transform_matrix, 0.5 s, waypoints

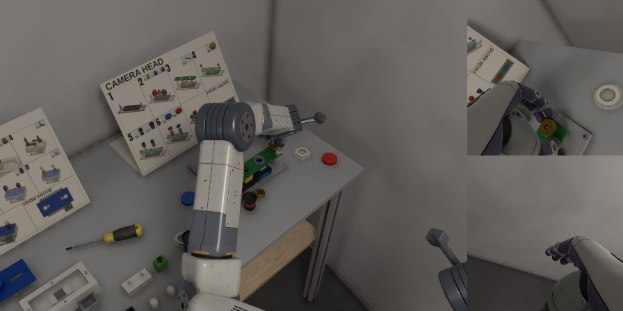R 520 41 274, 0 0 -100, 100 0 0, 96, tips 15 -12 123, 21 106 124, 4 106 125, -13 107 122, -28 104 102. L 411 736 80, 0 0 -100, -6 -100 0, 30, tips 15 -24 124, 24 -69 125, 7 -69 125, -10 -40 66, -22 -39 59. Base. Camera -17 -206 1097, 21 67 -72, 95 -30 0
right matrix: 0.001 1.000 -0.001 0.520 1.000 -0.001 0.000 0.041 0.000 -0.001 -1.000 0.274; gripper: 0.096; thumb: 0.015 -0.012 0.123; index: 0.021 0.106 0.124; middle: 0.004 0.106 0.125; ring: -0.013 0.107 0.122; little: -0.028 0.104 0.102
left matrix: 0.998 -0.060 -0.001 0.411 -0.060 -0.998 -0.005 0.736 -0.001 0.005 -1.000 0.080; gripper: 0.030; thumb: 0.015 -0.024 0.124; index: 0.024 -0.069 0.125; middle: 0.007 -0.069 0.125; ring: -0.010 -0.040 0.066; little: -0.022 -0.039 0.059
base: 0.000 0.000 0.000

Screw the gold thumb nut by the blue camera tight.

right matrix: 0.001 1.000 -0.001 0.519 1.000 -0.001 0.000 0.042 0.000 -0.001 -1.000 0.274
left matrix: 0.564 0.826 0.004 0.409 0.826 -0.564 -0.001 0.739 0.001 0.004 -1.000 0.080; little: -0.021 -0.039 0.059
base: 0.000 0.000 0.001
